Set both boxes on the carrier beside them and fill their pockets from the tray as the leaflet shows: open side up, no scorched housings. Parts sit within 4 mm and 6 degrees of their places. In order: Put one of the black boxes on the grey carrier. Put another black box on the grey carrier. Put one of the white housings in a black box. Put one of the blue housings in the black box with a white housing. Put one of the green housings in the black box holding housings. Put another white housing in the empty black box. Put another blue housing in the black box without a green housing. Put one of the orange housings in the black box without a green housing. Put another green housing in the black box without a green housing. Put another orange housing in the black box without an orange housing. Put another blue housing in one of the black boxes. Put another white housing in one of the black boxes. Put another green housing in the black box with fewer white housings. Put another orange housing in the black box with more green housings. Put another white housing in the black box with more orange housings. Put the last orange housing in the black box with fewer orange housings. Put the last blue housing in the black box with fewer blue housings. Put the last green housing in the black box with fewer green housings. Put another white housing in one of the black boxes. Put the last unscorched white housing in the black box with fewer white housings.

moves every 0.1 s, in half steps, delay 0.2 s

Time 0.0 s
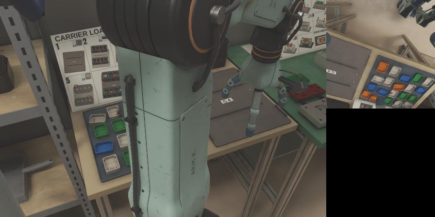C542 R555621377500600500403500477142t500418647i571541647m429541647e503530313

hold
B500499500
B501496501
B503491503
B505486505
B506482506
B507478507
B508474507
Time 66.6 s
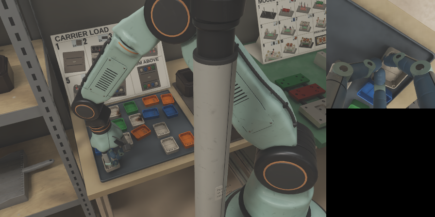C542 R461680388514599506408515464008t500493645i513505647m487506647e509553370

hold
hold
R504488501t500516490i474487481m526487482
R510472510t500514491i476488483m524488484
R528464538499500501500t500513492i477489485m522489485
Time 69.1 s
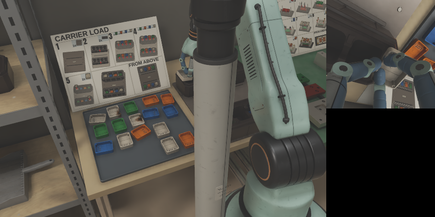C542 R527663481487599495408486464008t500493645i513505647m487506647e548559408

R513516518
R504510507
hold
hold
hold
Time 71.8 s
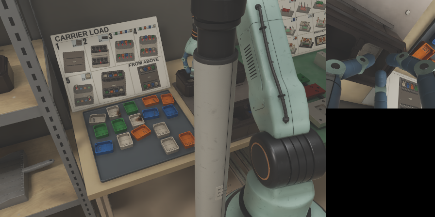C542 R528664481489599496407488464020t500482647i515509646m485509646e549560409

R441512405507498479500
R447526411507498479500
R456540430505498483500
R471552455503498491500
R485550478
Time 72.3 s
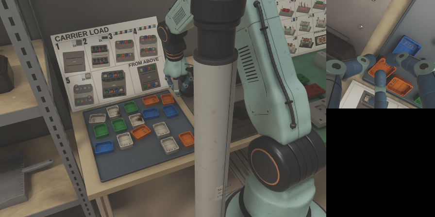C542 R512668454511599505408512463019t500483647i515508646m485508646e539550394

R494538492
R499522499
hold
hold
hold
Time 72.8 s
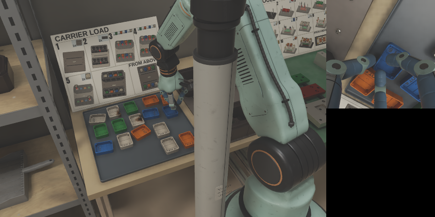C542 R509678450514599505409515462019t500483647i515508646m485508646e533553395

hold
R500508500t500498500i501501500m499501500
R500518500
R500526500t500499500
R500528500
R500522500
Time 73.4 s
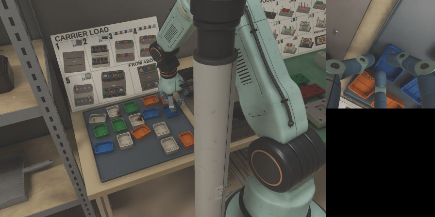C542 R509680450513599505409514462021t500482647i516509646m484509646e533554396

R500512500
R500506500
hold
Ri501500501m499501501
hold
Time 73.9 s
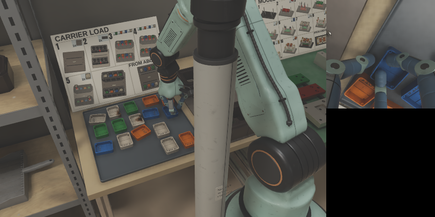C542 R509684450513599505409514462020t500482647i515509646m485509646e531556398

Rt500505500i498498501m502499501
Ri497498501m503498501
Rt500505500i497498501
Rt500505500i498499500m499500500
Rt500505500i500500499
Rt500505499
Rt500505497i492496496m508496496
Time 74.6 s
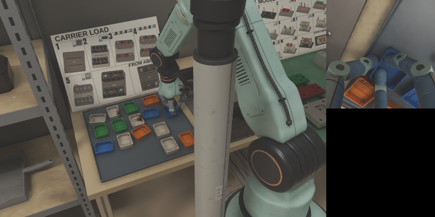C542 R509684450513599505409514462013t500488647i513507647m487507647e531556399

Rt500512492i481489489m519489489
Rt500520487i472484481m528484481
Rt500519488i473485481
Rt500519488i472485479m529486480
Rt500520487i470485477m530486478
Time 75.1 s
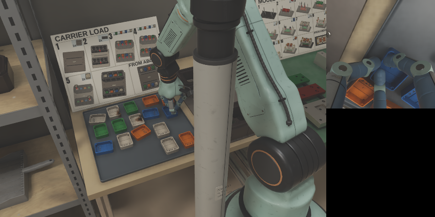C542 R509684450513599505409514462009t500492645i512505647m486505646e531556399

R501500501
R501490501
R500478500
R500470500t500517489i473486480m527487481
R500470503t500512492i478489485m522490486
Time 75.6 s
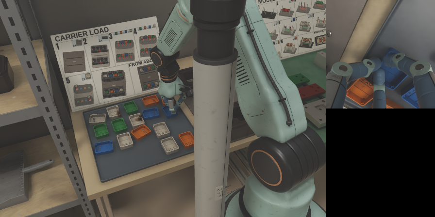C542 R509683450513599505409514462008t500493645i512505647m486505646e532556398

R501482501
R500494500
Rt500513493i478489486
hold
R500498500t500512493i479490487m521491487
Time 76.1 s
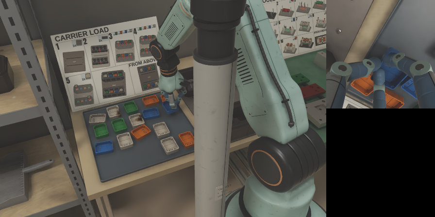C542 R509678450513599505409514462008t500492645i512505647m486505646e533553396

R501486501t500511494i481491488m519492489
R506468503t500509495i482492490m518493490
R529450511499500504500i483492491m517493491
R556440523497502509500t500508496i484493491m516494492
R584452533495502511500
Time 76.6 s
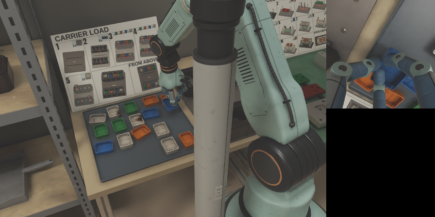C542 R510673450513599505409514462008t500492645i512505647m486505647e534552394

R603474540493502513500t500507496i485493492m515494492
R609488549493502516500
R605492556493502516500i486494492
R589494574495500514500
R571498593495500514500
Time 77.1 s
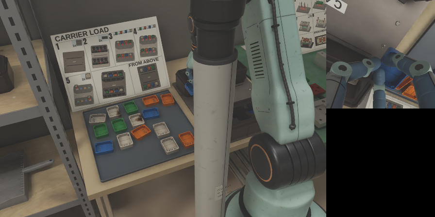C542 R532664459502600501407502463009t500491645i512505647m486505647e549547394

R543500605495502514500t500508496i485493492
R522502607496502513500t500509495i483493490m517493491
R508506593t500510494i482492489m518492489
R500512572500500503500t500511494i481491488m519492489
R500516544
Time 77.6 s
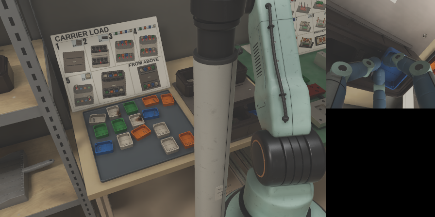C542 R548663484488599495407487465009t500491645i512505647m486505647e558560410

R500518520
R502512507t500509496i484493491m516493491
Rt500507497i486494493m514495493
R500500500
Ri486494492
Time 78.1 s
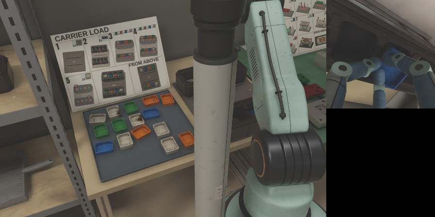C542 R548667495487599495408486465009t500492645i512505647m486505647e559570419

R499502499
R499514499
R499526499
R497528500
R499522501
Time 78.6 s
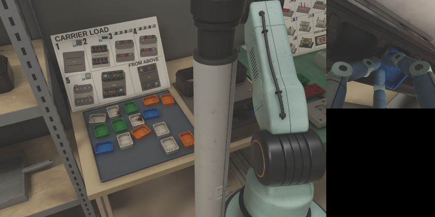C542 R548668495487599495408486465009t500491646i512505647m486505647e558570419

R500512500
hold
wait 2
Rt500506497i488495493m513495494
Rt500500498i493498496m507498496
Rt500494501i500502499m501502499
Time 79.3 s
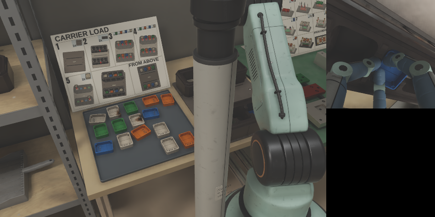C542 R548673495487599495408486465009t500491646i512505647m486505647e558572420

Rt500492501i503503500m499503500
Rt500492501i503504500m498504500
Rt500495501
Ri501501500m499501500
Rt500498501
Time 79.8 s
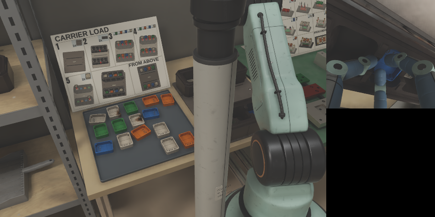C542 R548673495487599495408486465016t500485646i514508647m486508646e558572420

R500494500
R500480500
R487464493500502500500
R461454480501508499500t500501500
R433464463501526496500
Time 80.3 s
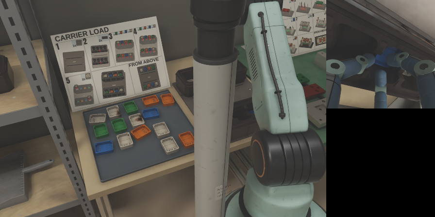C542 R547670494487599495407486465020t500482647i515509647m485509646e558571419

R414484451501552490500
R404500447500572486500
R403506446498582484500
R405508448497584486500
R408508451494582486500
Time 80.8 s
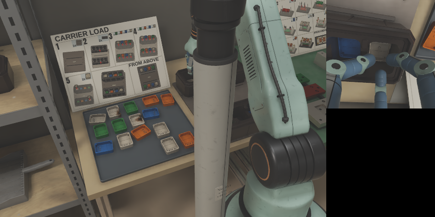C542 R527664483494600500400494507019t500483647i515509647m485509646e549561410

R408506451493582487500
R404504450490586487500
R404508450490582490500
R408520451489574492500
R425532456490558496500
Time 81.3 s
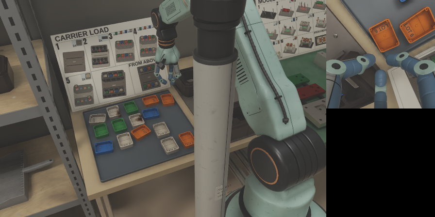C542 R502666469506600494434509575019t500483647i515509647m485509646e535561405

R450548469494532497500
R474548481497512500500
R490536490
R497520497
hold
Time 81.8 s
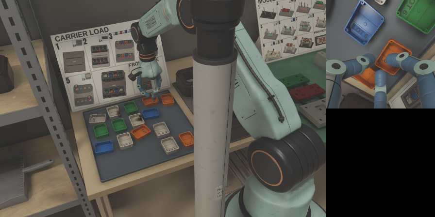C542 R487676460506599486464515592019t500483647i515509647m485509646e525569407

R500502500
hold
hold
R500516500t500499500i501500500m499500500
R500530500
R500532500
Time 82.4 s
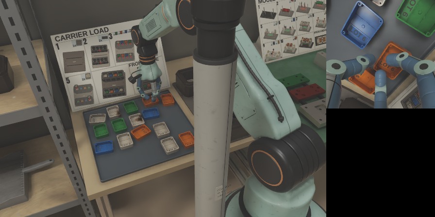C542 R487678460505599486464515592019t500483647i515509647m485509646e524570408

R500524500
R501512499
hold
Ri501501501m499501501
Rm498501501
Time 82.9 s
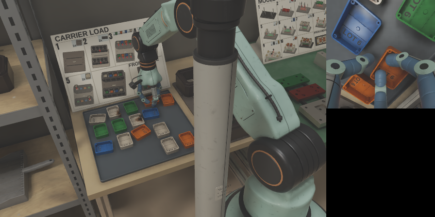C542 R487684460505599486464515592019t500482647i515508646m485509646e523573409

Rt500506500i497498501m503498501
Ri496498501
Rt500506500i496497500m504498500
R500502500t500506500
Rt500506500i499500499m501500499
Rt500504498i493496497m507497497
Rt500512492i482490489m518490489
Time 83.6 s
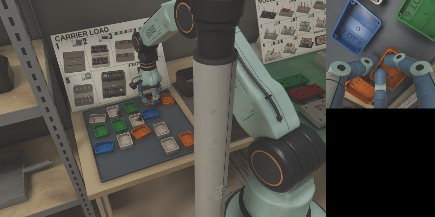C542 R487684460505599486464515592012t500488647i513507648m487507647e523573409

Rt500519486i472485480m527484480
Rt500522485i469484476m530483477
Rt500521486
R500500500t500520487i470485477
R500490500
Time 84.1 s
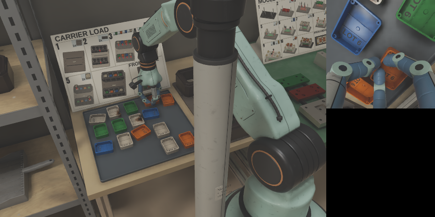C542 R487684460505599486464515592009t500492645i513505647m487505647e523573409

R500478500
R497470500
R497470500
R499480499
hold
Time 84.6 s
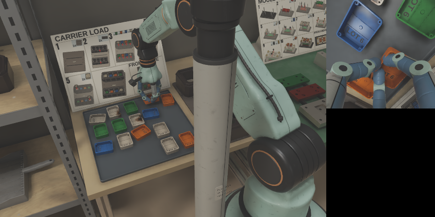C542 R487680460505599486464515592008t500492645i513505647m487505647e524571408

hold
hold
R504486501t500517490i472487481m527487481
R514472500500502500500t500515491i475488483m525488483
R542460496503512500500t500513492i476489484m524489485
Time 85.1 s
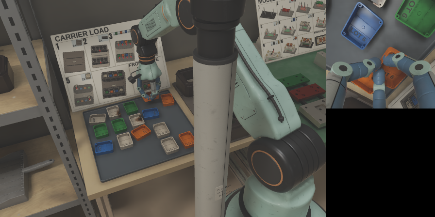C542 R487677460505599486464515592008t500492645i513505647m487505647e524570407

R572458491504526501500t500513493i477489486m523490486
R596462487509546503500t500512493i478490486m522490487
R609470485510560501500i479490487m521491487
R614474490511566500500t500511493
R615478499511568497500t500511494i480491488m520491488
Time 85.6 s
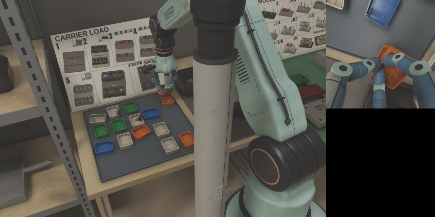C542 R501668459502599489483511598008t500492645i512505647m487505647e534558402

R615484510513568495500
R611490520511566494500
R608496534510568493500
R599500550510568493500
R581502572510566490500
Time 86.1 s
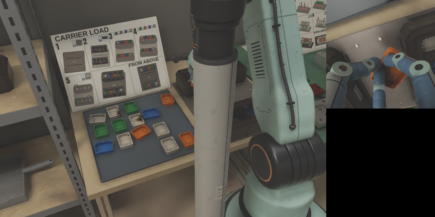C542 R532663460500600500544500590008t500492645i512505647m487505647e549547393

R561502592508566489500
R535502605505558489500
R514504607504546490500
R504508595504528493500
R502512574503512497500
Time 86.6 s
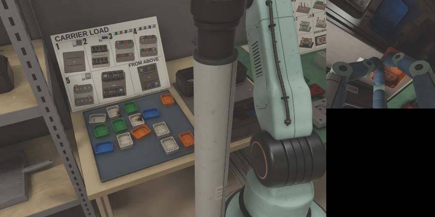C542 R552663480509599505587490548008t500492645i512505647m487505647e554554404

R500516544
R499518521
R499512507
hold
R500500500501500499500
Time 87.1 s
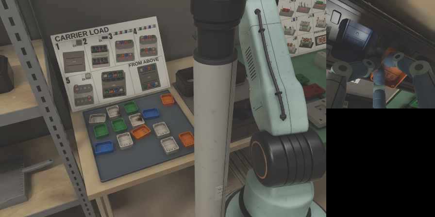C542 R553667497513599504593487535008t500492645i512505647m487505647e553567416

R499500501
hold
R500502500
R500514500
R500528500
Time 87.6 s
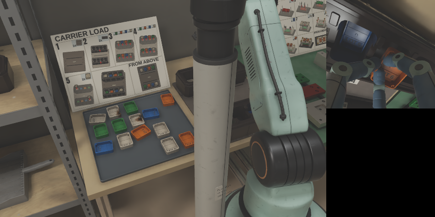C542 R553667497513599505592486535008t500492645i512505647m487505647e553567416

R500530500
R501522501
R501510501
hold
hold
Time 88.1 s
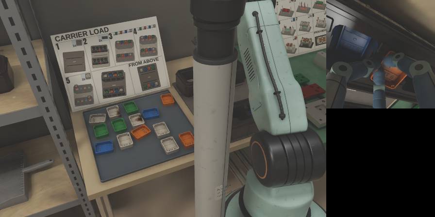C542 R553673497513599505592486535008t500492645i512505647m487505647e553569418

Rt500510495i481491489m519492489
Rt500506496i486494492m514494492
Rt500498500i495499497m505500497
Rt500492501i502503499m499503499
Rt500491502i503504500m498504500
R500502500t500493501i503504500m498504500
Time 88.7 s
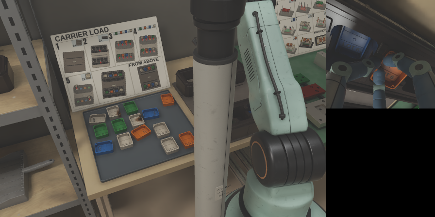C542 R553673497513599505592486535009t500491645i513505647m487505647e553570418

hold
Ri500501500m499501500
R500498500
R501484499t500497501
R496468496t500498501
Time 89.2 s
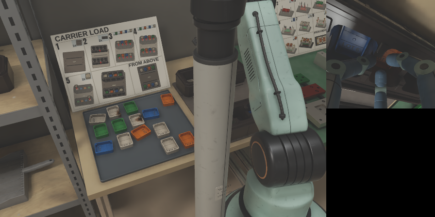C542 R553673497513599505592486535019t500484646i515509647m485509646e553570418

R473458479t500500501m500499500
R443456459499500501500t500501500
R418472444499500504500
R402496437497500506500
R398506433496500507500
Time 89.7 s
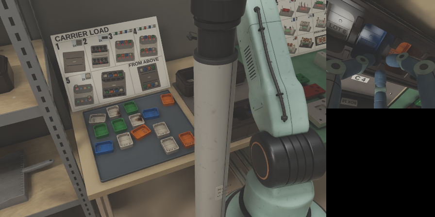C542 R544664491512599505593487535020t500482647i515509647m485509646e551563413

R397506432496500507500
R399504432497500509500
R398502433496500510500
R395504433496502510500
R395508436496502510500
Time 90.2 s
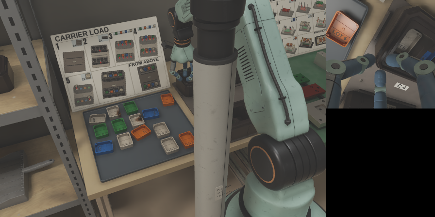C542 R517665473506600503593493536019t500483647i515509647m485508646e541556403

R392506433496500510500
R395504430495500509500
R397504432496500510500
R397508434496500510500
R395512433496500510500
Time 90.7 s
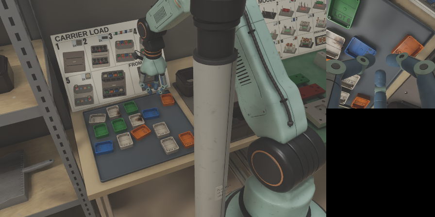C542 R488666454498600500594502535019t500483647i515509647m485508646e531555396

R394512432496500510500
R394508432496500510500
R395506430496500510500
R395508430496500510500
R401512436
